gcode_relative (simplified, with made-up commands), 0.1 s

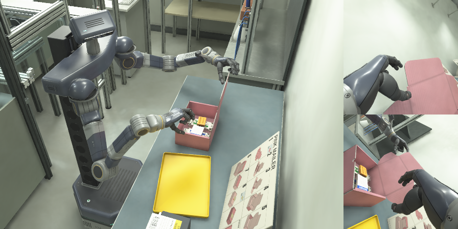R 531 -145 1029, 62 30 -73, 29 77 57, 60, tips 15 10 124, 24 85 125, 6 85 125, -10 40 66, -21 39 60. L 653 144 1121, 40 -81 -43, -60 13 -79, 73, tips 15 -3 124, 24 -90 125, 6 -91 125, -10 -40 66, -22 -39 60. Base. Camera 785 -1152 1954, -23 73 -64, 95 31 0

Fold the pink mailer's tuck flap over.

T1 G91 G1 X2.1 Y-2.5 Z0.6 A-0.3 B-2.4 C3.3 S60.3
T2 G91 G1 X-1.2 Y-8.9 Z-1.3 A1.9 B-2.6 C-1.2 S72.7
